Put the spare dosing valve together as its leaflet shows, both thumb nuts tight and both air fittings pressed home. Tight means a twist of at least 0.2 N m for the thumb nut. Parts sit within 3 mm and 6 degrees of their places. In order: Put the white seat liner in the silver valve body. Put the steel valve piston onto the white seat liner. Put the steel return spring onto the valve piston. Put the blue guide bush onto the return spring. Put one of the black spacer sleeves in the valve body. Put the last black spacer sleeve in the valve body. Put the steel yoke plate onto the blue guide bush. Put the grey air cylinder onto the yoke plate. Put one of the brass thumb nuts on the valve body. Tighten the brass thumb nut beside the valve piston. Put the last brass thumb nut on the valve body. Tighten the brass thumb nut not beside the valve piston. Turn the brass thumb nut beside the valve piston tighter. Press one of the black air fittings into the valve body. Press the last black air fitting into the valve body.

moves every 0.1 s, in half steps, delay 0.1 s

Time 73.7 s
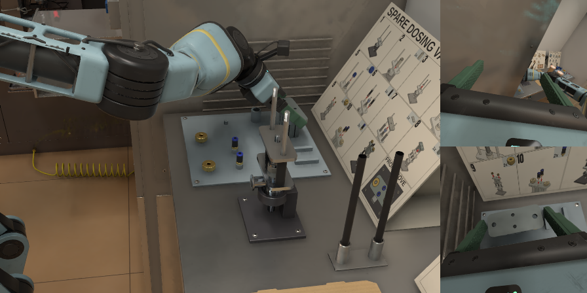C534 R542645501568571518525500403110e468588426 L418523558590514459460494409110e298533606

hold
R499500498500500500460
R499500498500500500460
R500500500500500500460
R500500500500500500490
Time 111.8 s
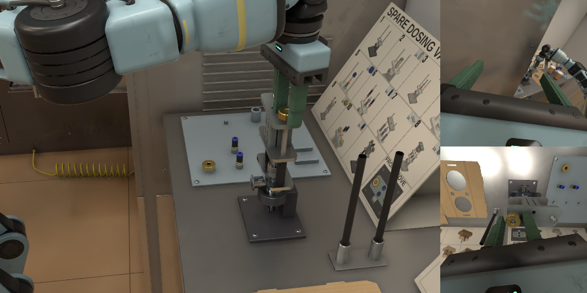C534 R526602423501600500462500592030e460558384 L418523558590514459460494409110e298533606

R502500499500500500500
hold
R500500500500508500500
R500500500500544500500
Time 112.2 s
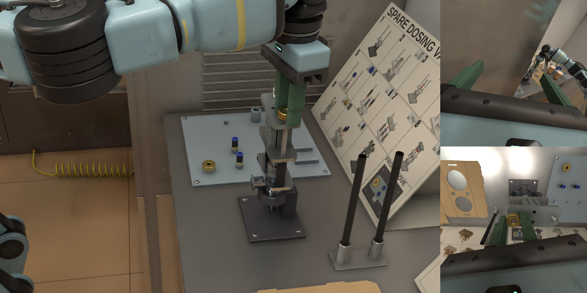C534 R526602423501600500464501593025e460558384 L418523558590514459460494409110e298533606

R500500500500582500500
R500500500500600500500
R500500500500602500500e501494502
R499500503498604501500
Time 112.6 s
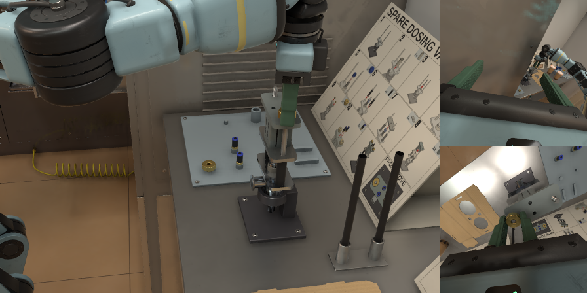C534 R526602423501600500531500595025e460557384 L418523558590514459460494409110e297533606

R499500503498604501500
R499500503498602501500
R499500503497602499500
R501500502497604499500
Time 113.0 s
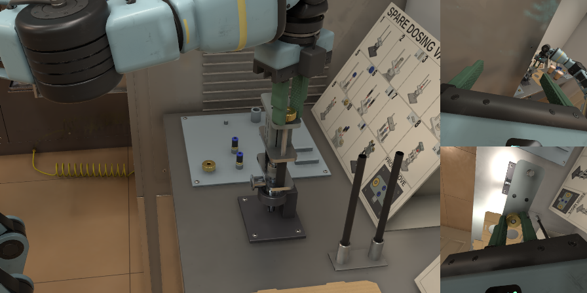C534 R526602422500600499589500546025e460557385 L418523558590514459460494409110e298533606

R501500502500604500500e501494502
R501500502500604500500
R501500502500604500500
R501500502500604500500
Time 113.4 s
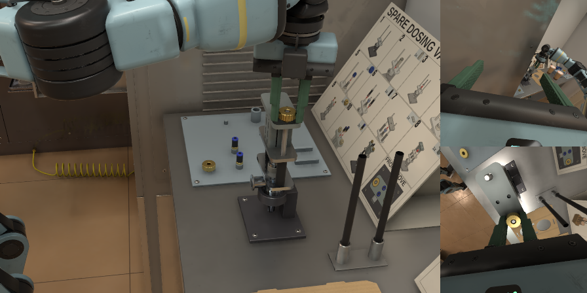C534 R526602422499600499596500471025e460557385 L418523558590514459460494409110e298533606

R502498504500604500500
R502498504500604500500
R502498504499604498500
R501498502497604499500
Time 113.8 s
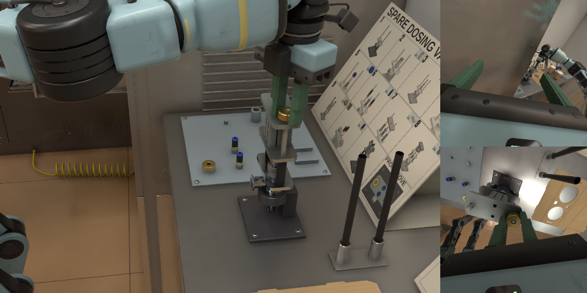C534 R526602423499600500547500412025e460557385 L418523558590514459460494409110e298533606

R501498502500604500500e500492500
R501498502499604498500
R501498502499604498500
R501498502500604500500
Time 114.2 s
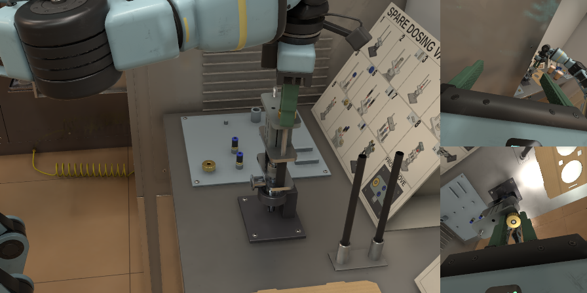C534 R526602423499600501472501404025e460557384 L418523558590514459460494409110e298533606

R501498502498604501500
R501498502498604501500
R501498502498602501500
R501498502497604499500
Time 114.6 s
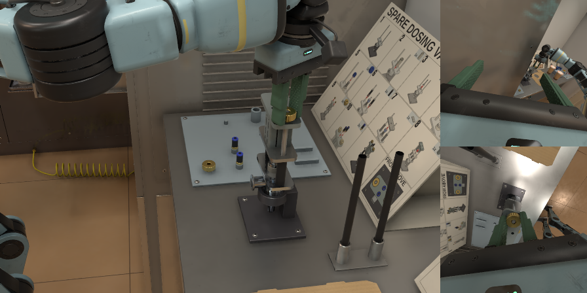C534 R526602423500600501413500451025e460557384 L418523558590514459460494409110e298533606

R501498502497604499500e497492499
R501498502500604500500
R501498502500604500500
R501498502500604500500
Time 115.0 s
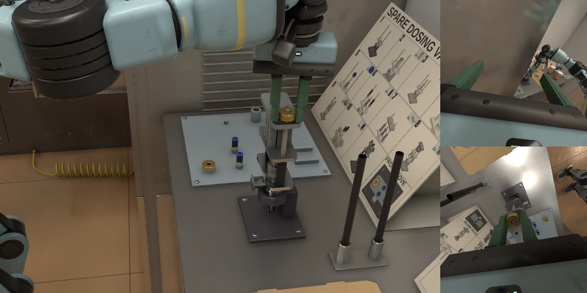C534 R526602423501600501404500527025e460556384 L418523558590514459460494409110e297533606

R501498502500596500500
R501498502500562500500
hold
hold
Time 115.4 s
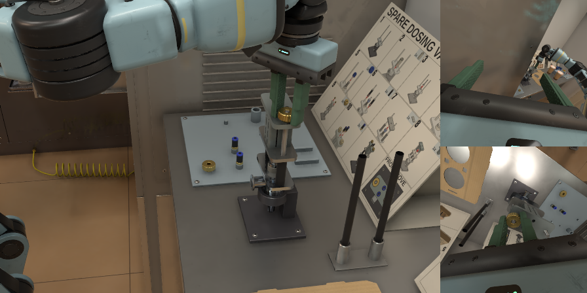C534 R526602423501600501426500568025e460556384 L418523558590514459460494409110e297533606

hold
R501498502500500500517
hold
hold
hold
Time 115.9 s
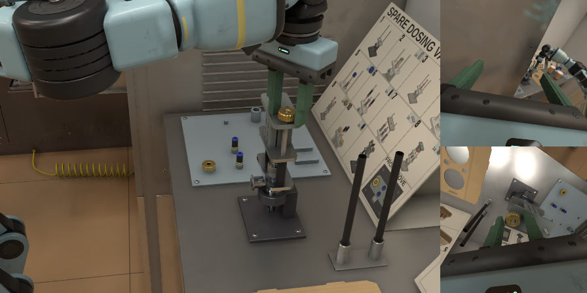C534 R526602423501600501426500568042e460556384 L418523558590514459460494409110e297533606

hold
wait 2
R499480498
R498458501500496500500
R494440511500480500500
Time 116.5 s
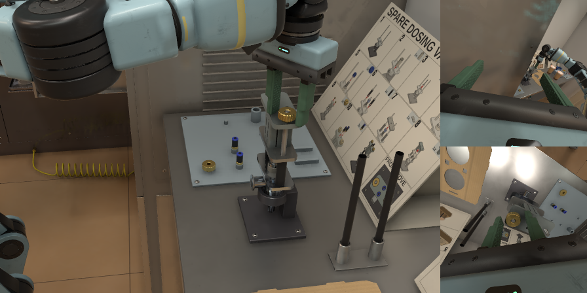C534 R526599423501600501426500567042e460555384 L418523558590514459460494409110e298533606

R485442522500458500500
R477466536500430500500e501480506
R468498547500408500500
R464514553500400500500
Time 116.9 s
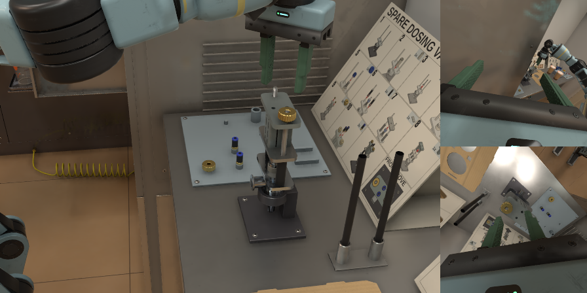C534 R522590429501600501406500533042e460551386 L418523558590514459460494409110e297533606

R464518553501398502500
R464514553501398502500
R462516553501398502500
R464516553502398499500
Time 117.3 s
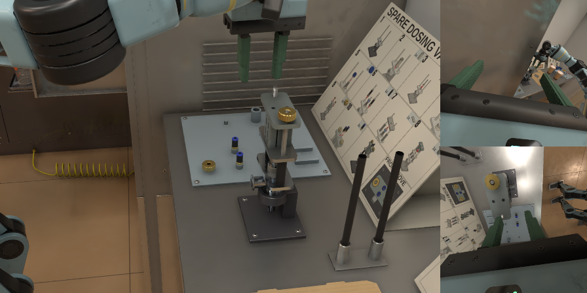C534 R514593440500600501409500459042e461554387 L418523558590514459460494409110e297533606

R464514553502396499500e507504512
R463514551501398502500e510502518
R463514551501400502500e511504519
R464516553501398502500e508502518
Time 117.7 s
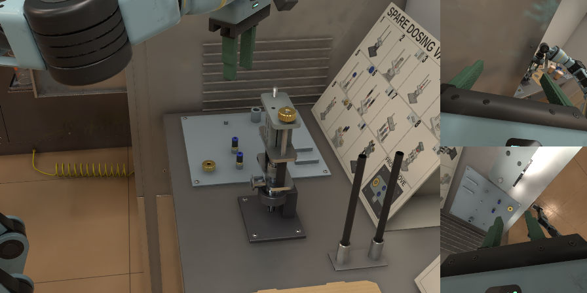C534 R506597452499600500464500407042e463555390 L418523558590514459460494409110e298533606

R466518552503398501500
R468524547503398501500
R470536541500398500500
R479558531500400500500
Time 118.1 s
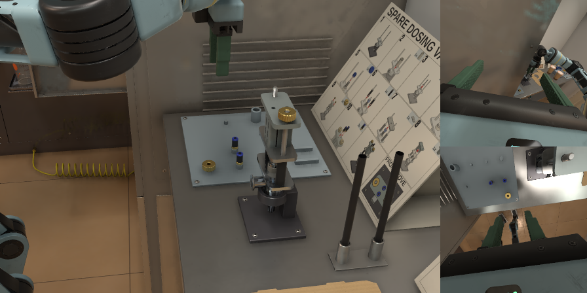C534 R499602462499600500540500408042e465557395 L418523558590514459460494409110e297533606

R488582518501404502500
R494598507503410501500e503538501
R498604501503414501500
R500604500502418499500
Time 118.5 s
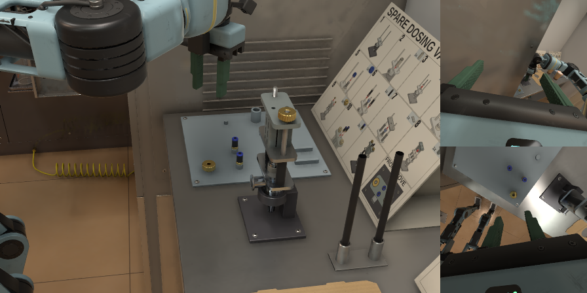C534 R497620466499600499590501456042e466565396 L418523558590514459460494409110e298533606

R500604500500418500500
R500600500500422500500
R500594500503426501500
R499574498502442499500
